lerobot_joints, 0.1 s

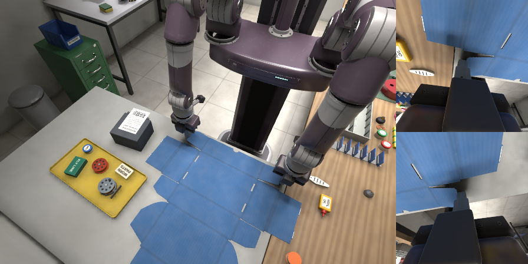R joints -1 35 47 92 0 14 4, 349 -182 33, -14 0 -99, -5 -100 1, 0. L joints 2 45 31 97 -5 14 0, 371 204 33, -14 2 -99, -5 -100 -1, 0. Torso joints 780. Base. Camera 773 83 710, -53 -28 -80, -46 89 0
{"right_j1.pos": -1.3, "right_j2.pos": 35.5, "right_j3.pos": 46.6, "right_j4.pos": 91.7, "right_j5.pos": 0.5, "right_j6.pos": 14.2, "right_j7.pos": 3.7, "right_grip.pos": 0, "left_j1.pos": 1.9, "left_j2.pos": 45.1, "left_j3.pos": 31.1, "left_j4.pos": 97.4, "left_j5.pos": -5.2, "left_j6.pos": 14.2, "left_j7.pos": 0.4, "left_grip.pos": 0, "t1.pos": 780.2, "forward.pos": 0.0, "left.pos": 0.0, "turn_left.pos": 0.0}

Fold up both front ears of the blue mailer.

{"right_j1.pos": -4.0, "right_j2.pos": 32.7, "right_j3.pos": 45.6, "right_j4.pos": 93.6, "right_j5.pos": 3.5, "right_j6.pos": 16.0, "right_j7.pos": 3.6, "right_grip.pos": 0, "left_j1.pos": -0.6, "left_j2.pos": 42.0, "left_j3.pos": 30.4, "left_j4.pos": 99.7, "left_j5.pos": -1.6, "left_j6.pos": 15.9, "left_j7.pos": -0.8, "left_grip.pos": 0, "t1.pos": 779.8, "forward.pos": 0.0, "left.pos": -0.1, "turn_left.pos": 0.0}
